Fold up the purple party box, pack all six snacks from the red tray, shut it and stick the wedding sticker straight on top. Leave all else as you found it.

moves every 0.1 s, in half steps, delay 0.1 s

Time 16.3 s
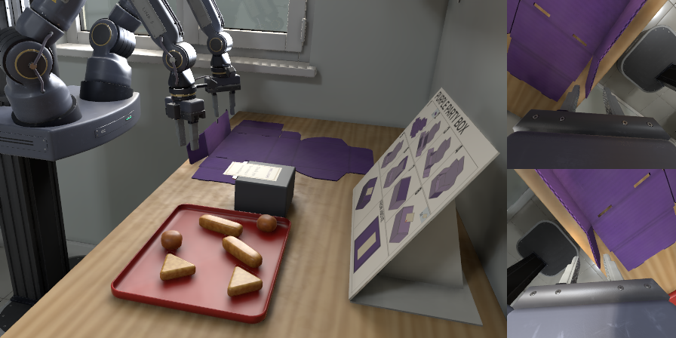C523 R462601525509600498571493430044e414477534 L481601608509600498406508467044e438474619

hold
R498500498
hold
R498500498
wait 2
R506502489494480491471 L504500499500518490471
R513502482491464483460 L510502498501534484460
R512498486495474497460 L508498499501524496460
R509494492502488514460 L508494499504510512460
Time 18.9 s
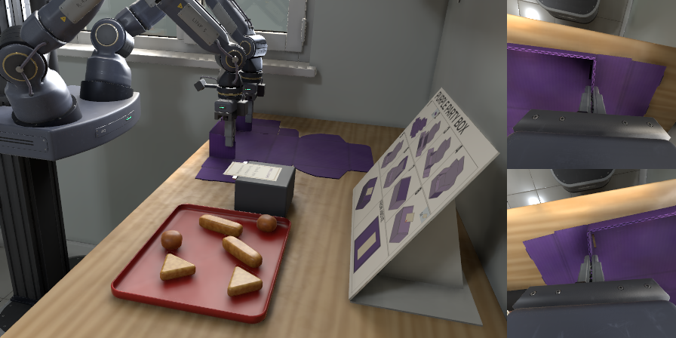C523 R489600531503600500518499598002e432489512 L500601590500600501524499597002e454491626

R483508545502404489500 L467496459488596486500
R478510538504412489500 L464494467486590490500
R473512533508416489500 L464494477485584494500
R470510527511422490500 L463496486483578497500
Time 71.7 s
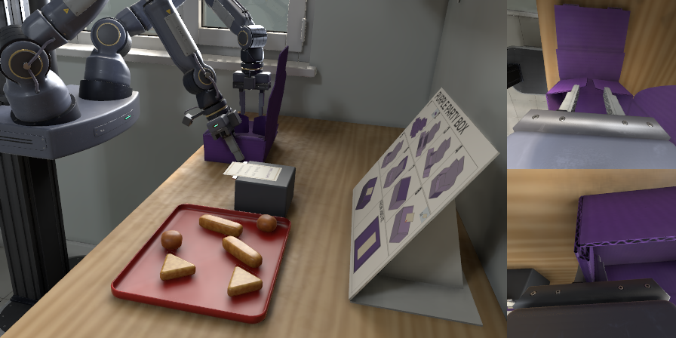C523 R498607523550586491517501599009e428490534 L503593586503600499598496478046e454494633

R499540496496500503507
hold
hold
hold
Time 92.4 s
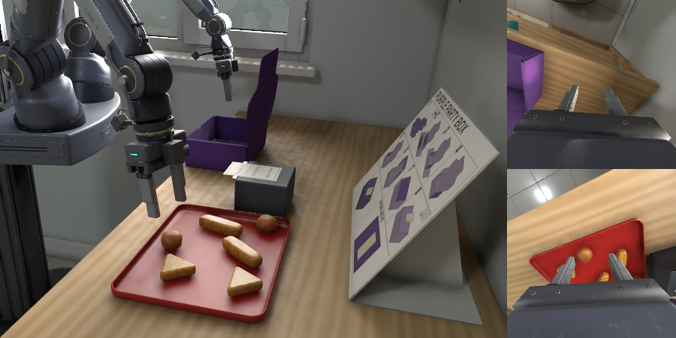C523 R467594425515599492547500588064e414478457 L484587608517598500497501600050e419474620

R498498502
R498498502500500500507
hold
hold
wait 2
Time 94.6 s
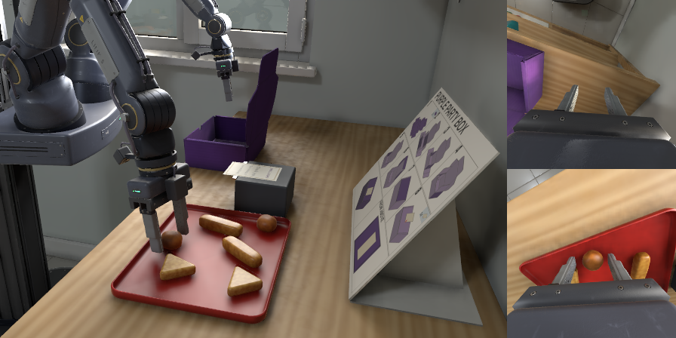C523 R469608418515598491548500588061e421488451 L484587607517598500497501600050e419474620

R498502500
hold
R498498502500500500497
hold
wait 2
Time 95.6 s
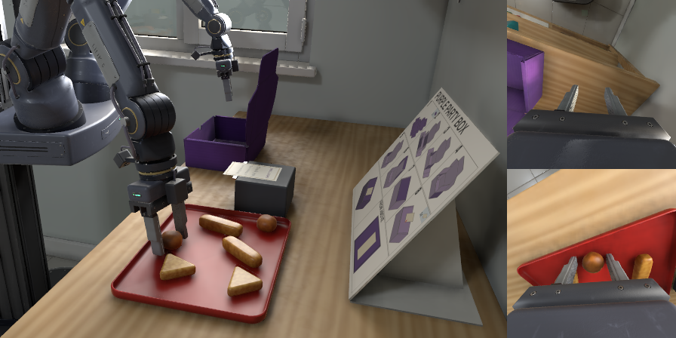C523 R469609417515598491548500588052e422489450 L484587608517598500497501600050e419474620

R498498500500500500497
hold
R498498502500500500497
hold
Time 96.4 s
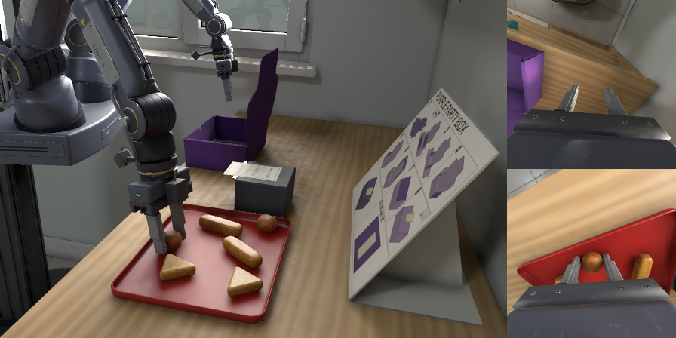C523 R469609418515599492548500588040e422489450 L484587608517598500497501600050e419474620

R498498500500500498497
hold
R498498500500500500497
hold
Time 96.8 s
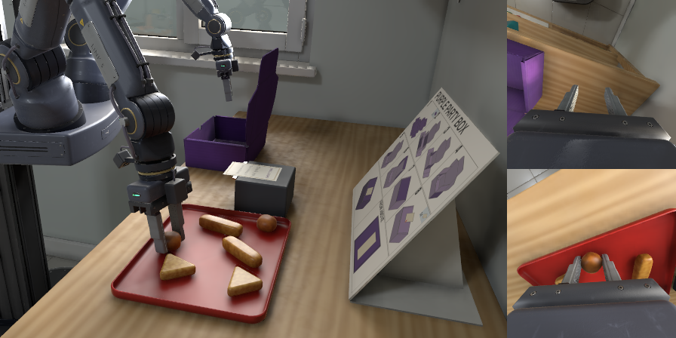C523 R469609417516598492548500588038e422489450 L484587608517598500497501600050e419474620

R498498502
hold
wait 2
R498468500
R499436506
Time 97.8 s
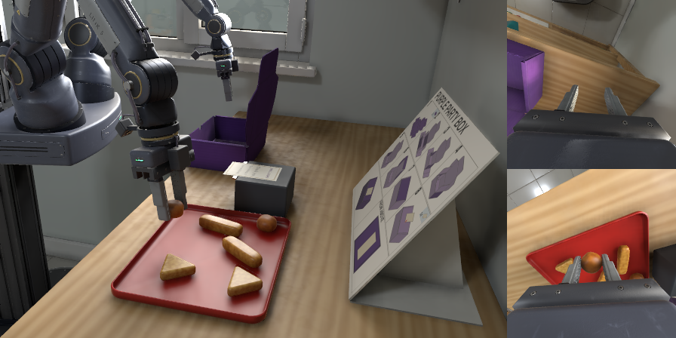C523 R470594425515598492546500589038e415479458 L484587607517598500497501600050e419474620

R515484641500492500500
R513486642500492500500
R512488638500492500500
R512490638500492500500
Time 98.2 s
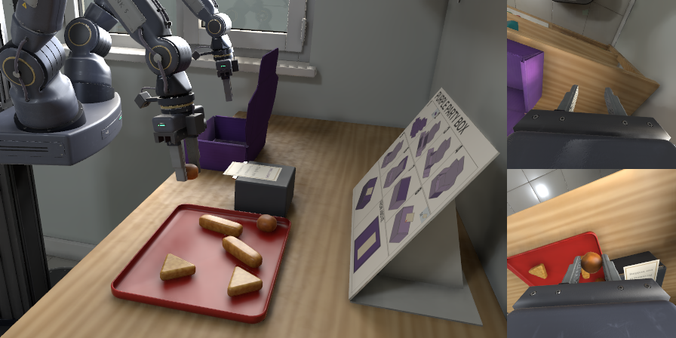C523 R473589454516598492541500591038e414472470 L484587608517598500497501600050e419474620

R516490635500492500500
R516488637500492500500
R516486637502492502500
R515486641502492500500
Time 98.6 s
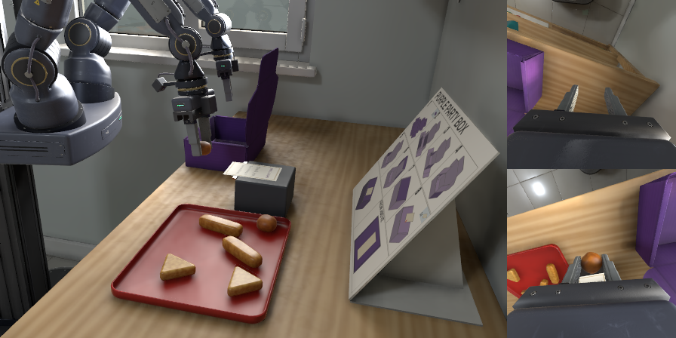C523 R477587483516598493536501593038e417469483 L484587608517598500497501600050e419474620

R516490637500492500500
R517492641500492500500
R518490639502492500500
R516490635502492500500
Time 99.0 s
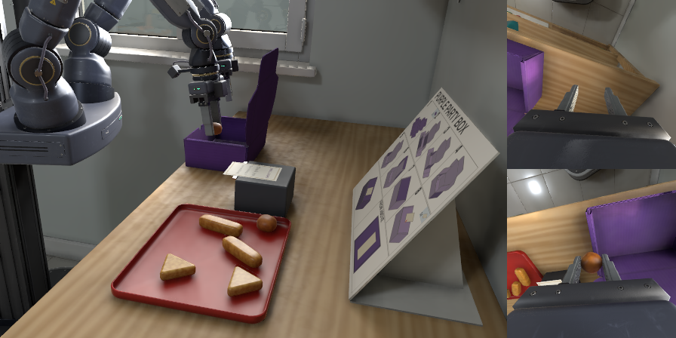C523 R480585514516598494530501595038e420470499 L484587608517598500497501600050e419474620

R514492634500492500500
R513502630500492500500
R508540586502494500500
R502578540
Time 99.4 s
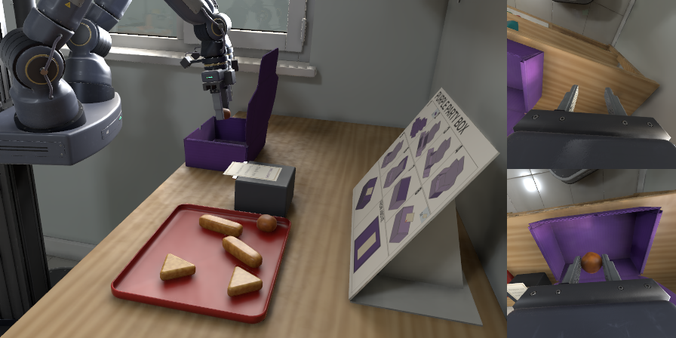C523 R484584543516598494525501597038e424474515 L484587608517598500497501600050e419474620

R500590512
R498580500
R495564497
R495548497
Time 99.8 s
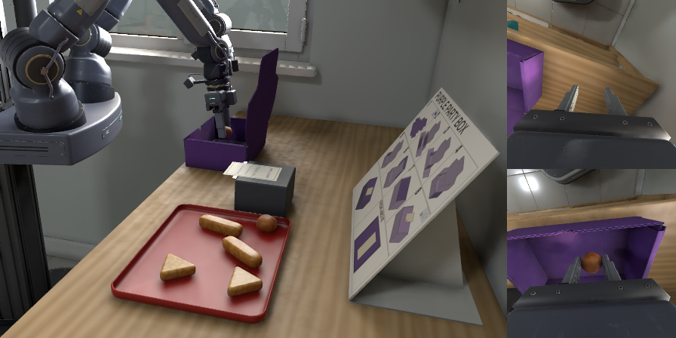C523 R484601549516599495524501597038e432483524 L484587608517598500497501600050e419474620

R498532498
R498520498
R498508498
hold
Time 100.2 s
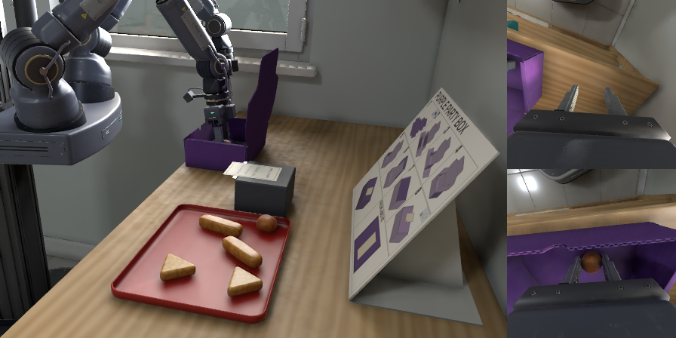C523 R484609548517599496524500597038e435488527 L484587608517598500497501600050e419474620

R498500498
hold
R498500498500500500511
hold
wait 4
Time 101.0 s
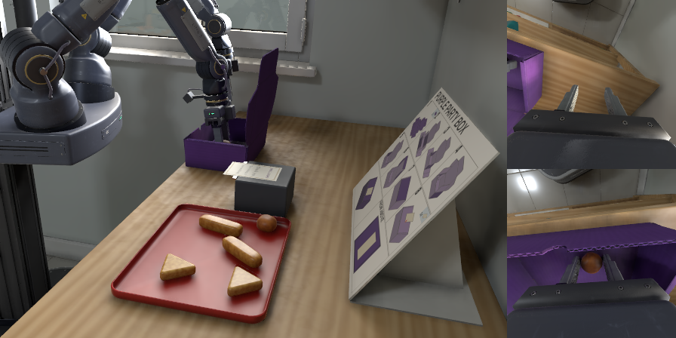C523 R484610548517599496524500597049e435488527 L484587608517598500497501600050e419474620

R498494500
R500470500
R502438498e481468471
R499402494e466450455
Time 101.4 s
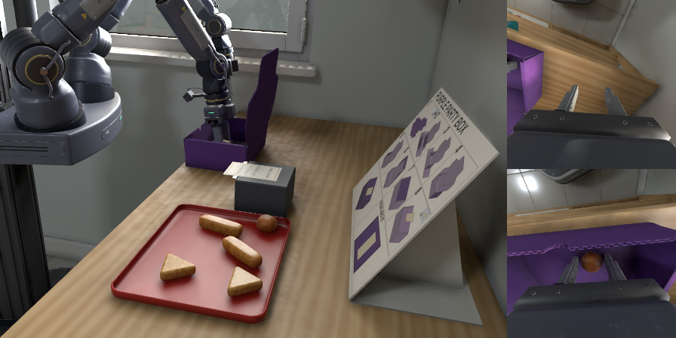C523 R484607548517599496524500597049e434486527 L484587608517598500497501600050e419474620

R497384482500500500505
R490412441500502500500
R485458395500506500500
R484492367498508500500
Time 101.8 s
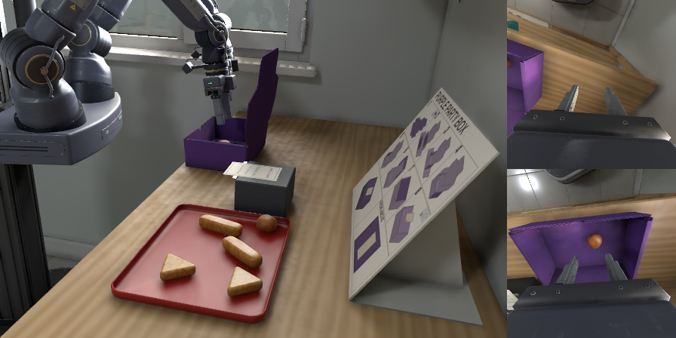C523 R484587543517598496524500597054e426475515 L484587608517598500497501600050e419474620

R485504359498510500500
R484508365500510500500
R485508369500508500505
R488506366500508500500
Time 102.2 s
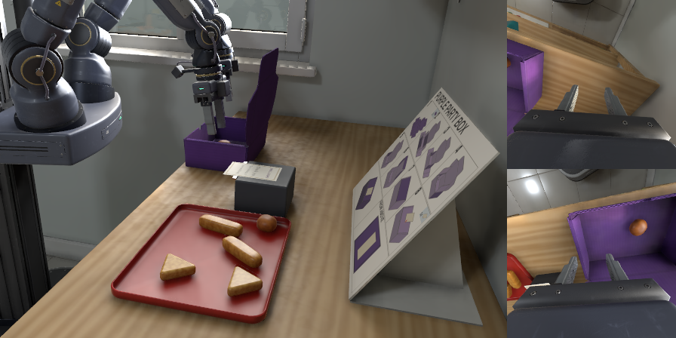C523 R481587514517598495530500595054e422470499 L484587608517598500497501600050e419474620

R492504364500508500500
R490506366498510500500
R487508368498510500505
R484508367500508500500
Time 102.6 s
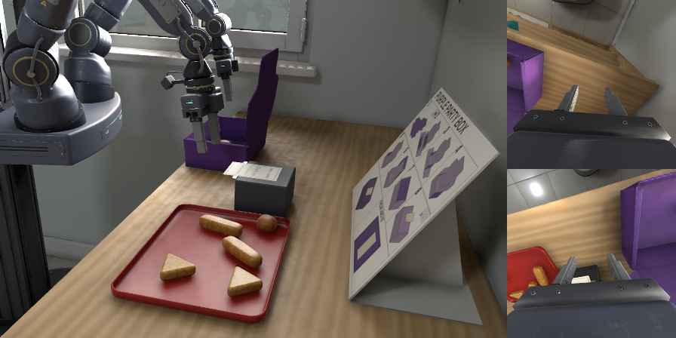C523 R479588485516598494536500593059e419470484 L484587608517598500497501600050e419474620

R482506365500508500500
R482506363498510500500
R484506363500510500505
R487508368500508500500
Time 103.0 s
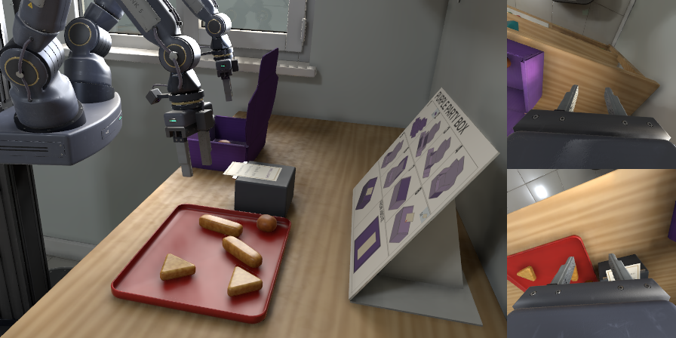C523 R475590456515599492542500591064e417473471 L484587608517598500497501600050e419474620

R486510362498508498500
R486510362498508498500
R486508364500508500504
R488508374500508500500
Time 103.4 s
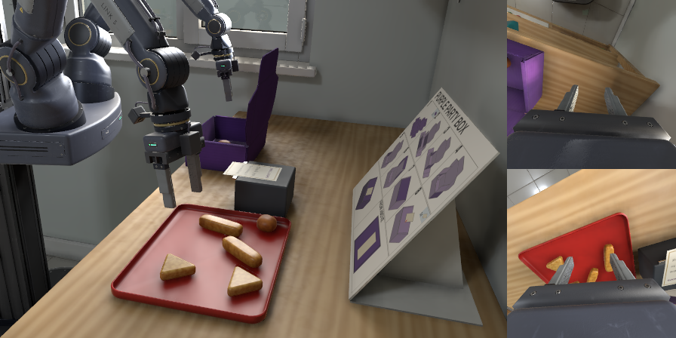C523 R473592426515598491548500588069e416478459 L484587608517598500497501600050e419474620

R488508387500508498500
R489506417498506498500
R491502445498504500500
R496498474
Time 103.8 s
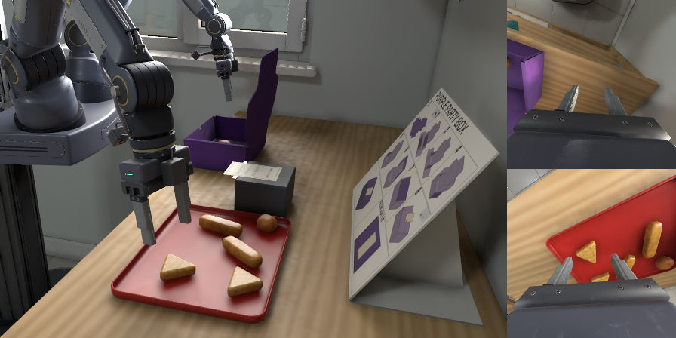C523 R470594402515598491552500585073e417487449 L484587607517598500497501600050e419474620

R497498494500502500504
hold
hold
hold
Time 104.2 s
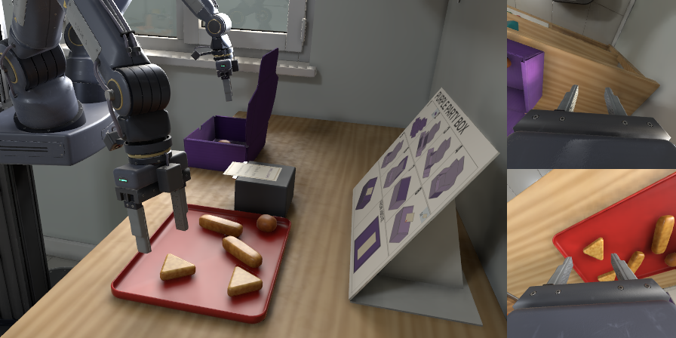C523 R470595399514599491554500584077e418488447 L484587607517598500497501600050e419474620

R498498502500500500497
hold
hold
R502506500500498498507
R504516499
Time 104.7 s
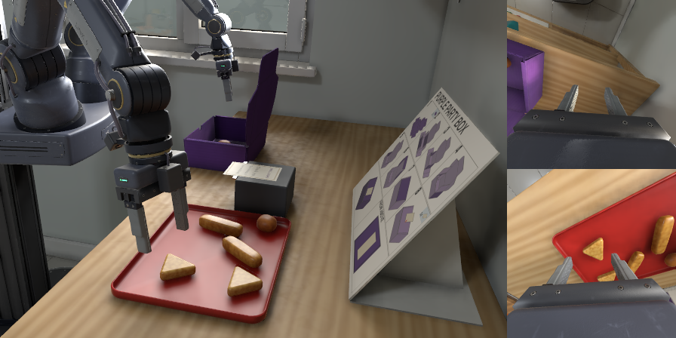C523 R470595399514599491553500585074e418488447 L484587607517598500497501600050e419474620

R506530499500498500500
R510540500498498500500
R510546498498498498500
R508544497500498498497
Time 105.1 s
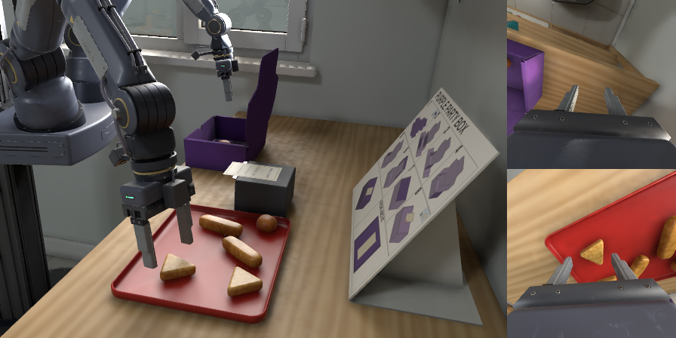C523 R473602398515598490552501585074e420492445 L484587607517598500497501600050e419474620

R503532495
R502520498
R500508500500500500497
hold
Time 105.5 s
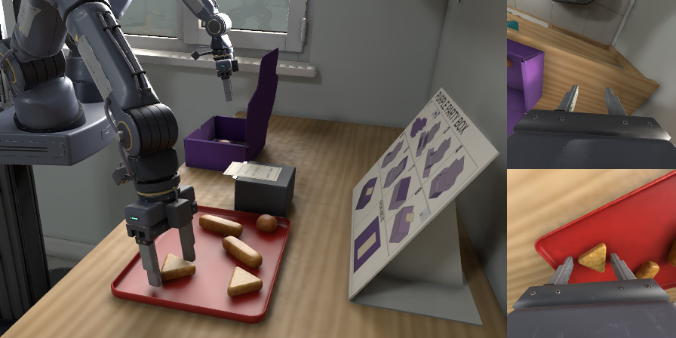C523 R474609397515598491551500586069e423497443 L484587607517598500497501600050e419474620

R498498502500500500497
hold
R498498502498500500497
hold
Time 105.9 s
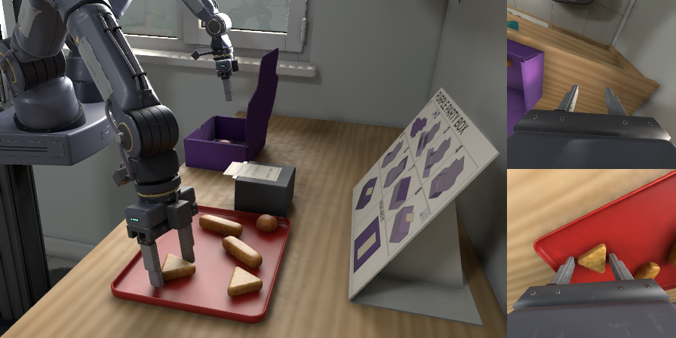C523 R474609398515598491551500586063e423498443 L484587607517598500497501600050e419474620

R498496500500500500497
R498496500
R498498500500500498497
R498498502
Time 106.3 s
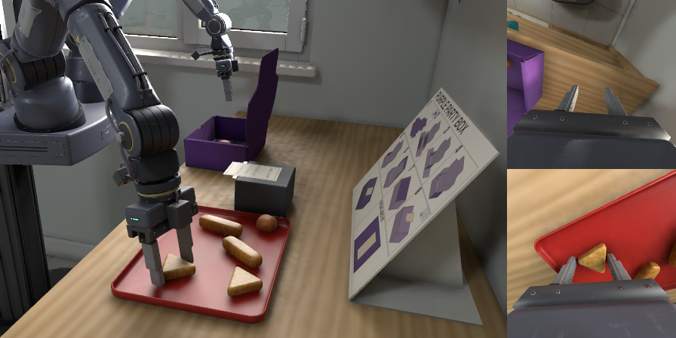C523 R474609397515598491551500586057e424498443 L484587607517598500497501600050e419474620

R498498502500500500497
hold
R498498500500500500497
hold
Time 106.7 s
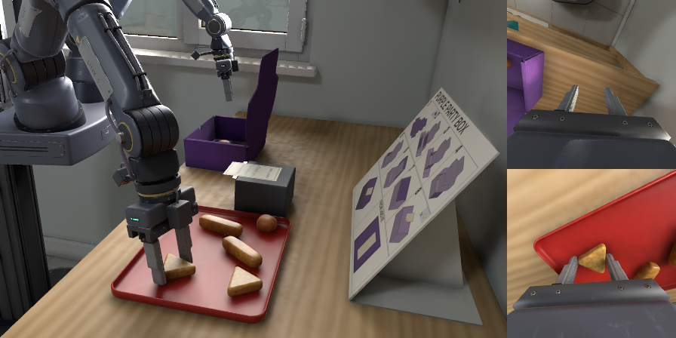C523 R474609398515598491551500586051e423498443 L484587607517598500497501600050e419474620

R498498502500500500497
hold
hold
R498494500
R496476501
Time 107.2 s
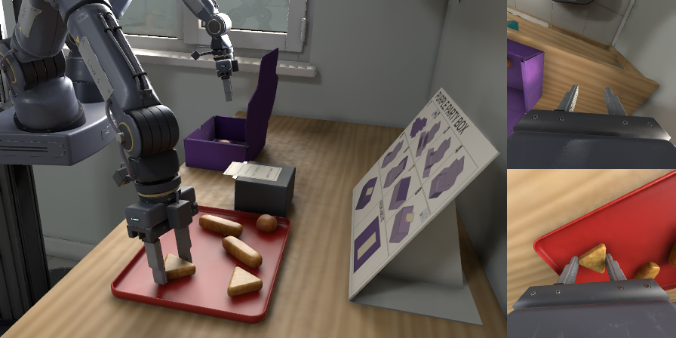C523 R474609398515598491551500586050e423498443 L484587607517598500497501600050e419474620

R494456503
R492444503
R494446503
R494466501
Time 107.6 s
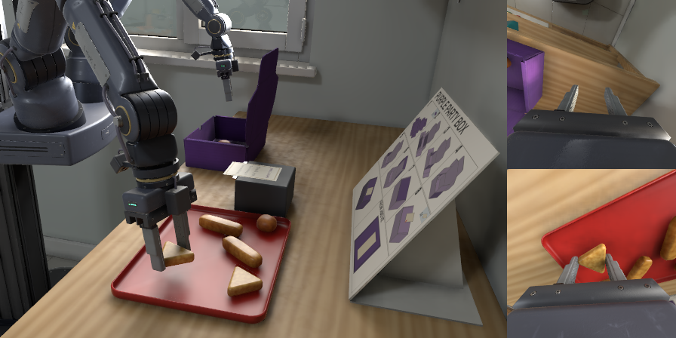C523 R473602398515598491551500586050e421493445 L484587607517598500497501600050e419474620

R496488501
hold
hold
R501476518
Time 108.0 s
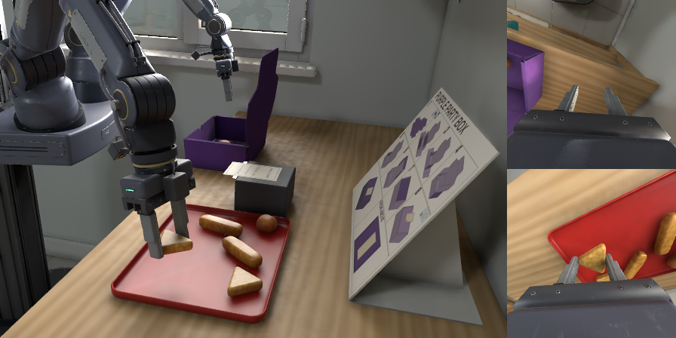C523 R473598398515598491551500586050e419491446 L484587607517598500497501600050e419474620

R504458540500498500500
R509458580500494500500
R513470617500492500500
R516478633500492500500
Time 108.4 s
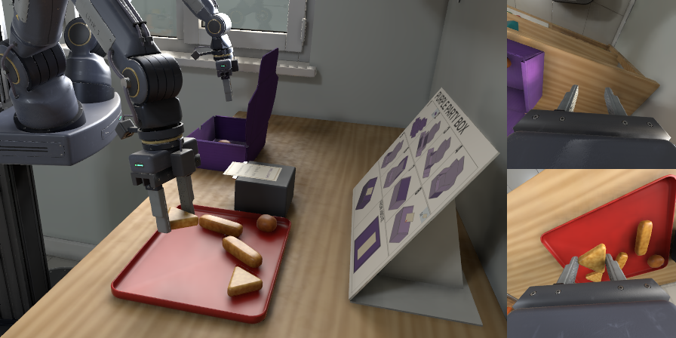C523 R474591410516598491549500587050e418485451 L484587607517598500497501600050e419474620

R516480639500492500500
R516480635500492500500
R515478631500492500500
R516478635500492500500
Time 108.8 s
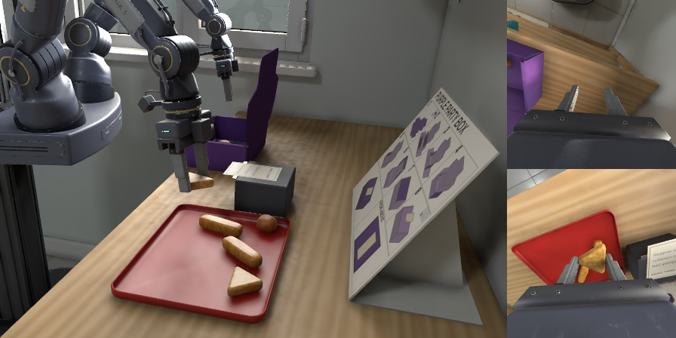C523 R478587439516598492544500590050e416476463 L484587608517598500497501600050e419474620

R514480634500492500500
R514482634502492500500
R515482631502492500500
R517486629500492502500
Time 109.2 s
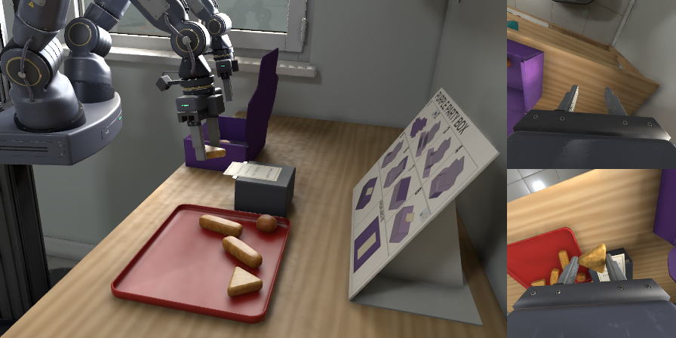C523 R482583468517598493538500592050e415471474 L484587608517598500497501600050e419474620

R521488630500492502500
R525492632500492500500
R530496633502492500500
R529498631502492500500
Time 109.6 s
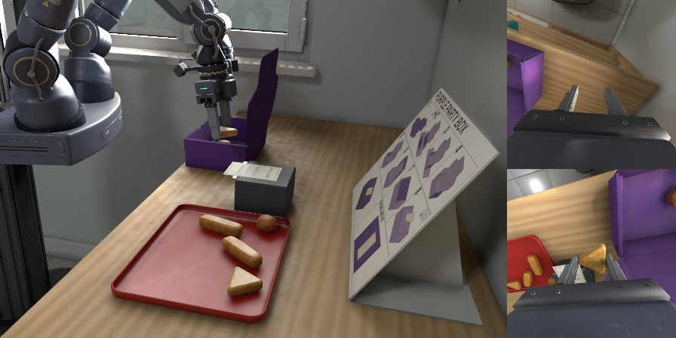C523 R487581496517598493533501594050e420470487 L484587608517598500497501600050e419474620

R530500633500492500500e537520563
R528502633500492500500
R528504633502492498500
R527510629502492498500
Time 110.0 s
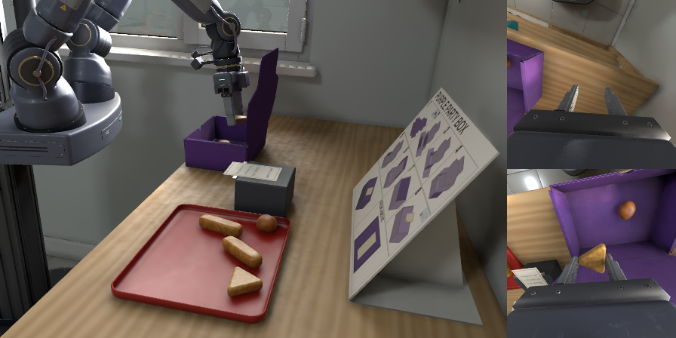C523 R494581525517598494527501596050e427474501 L484587608517598500497501600050e419474620

R524522614500492500500
R516554574
R508582535
R502586510
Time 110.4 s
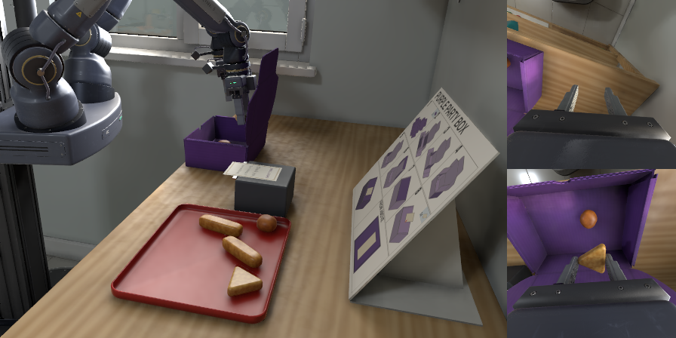C523 R498590546517598495523501597050e435482516 L484587608517598500497501600050e419474620

R498576502
R498560498
R499548496
R499530496
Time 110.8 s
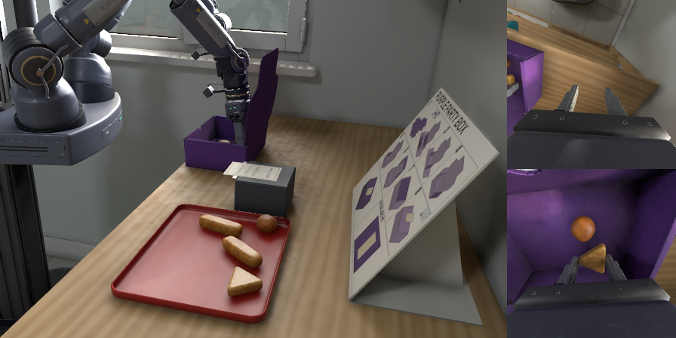C523 R498606547517598495523501597050e441491522 L484587608517598500497501600050e419474620

R500518498
hold
hold
R498498498
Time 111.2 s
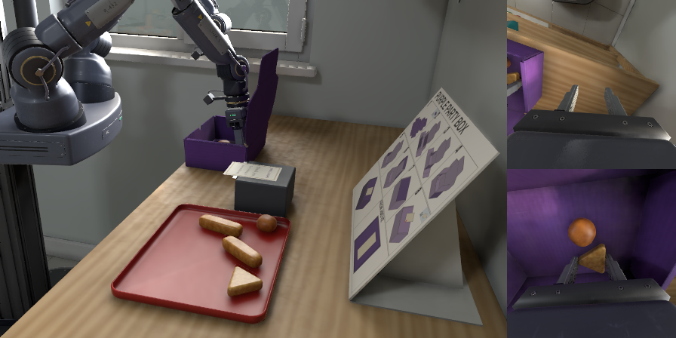C523 R499609547517598495523501597050e443494523 L484587608517598500497501600050e419474620

hold
hold
hold
R497498496
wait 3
R498498498500500500511
hold
hold
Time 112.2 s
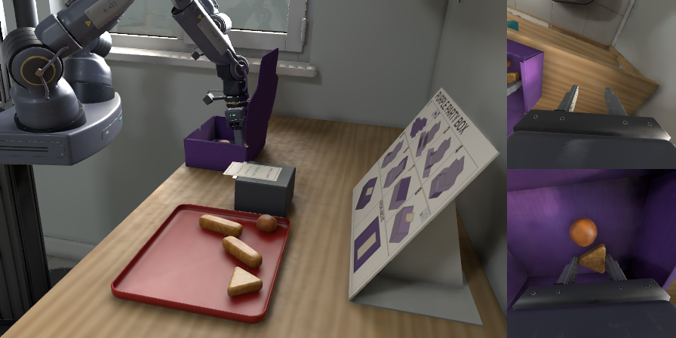C523 R499609547517598495523501597050e443494523 L484587608517598500497501600050e419474620

hold
hold
hold
R498484498
